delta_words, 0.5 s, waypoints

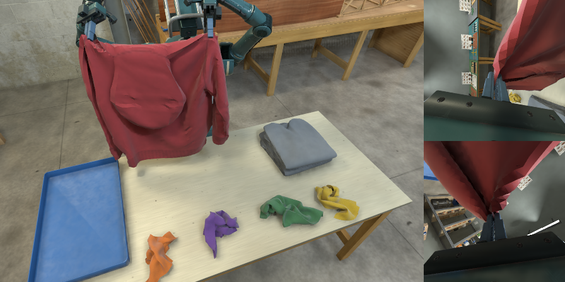R -454 389 942, 3 50 -86, 87 -43 -22, 4. L -5 389 962, 3 57 -82, -2 82 57, 4. Base. Camera 1938, 0 70 71, 100 0 0

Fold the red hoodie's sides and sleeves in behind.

R up 1 tipaway 0 close 4 L right 1 up 1 tipaway 0 close 3 B500499490
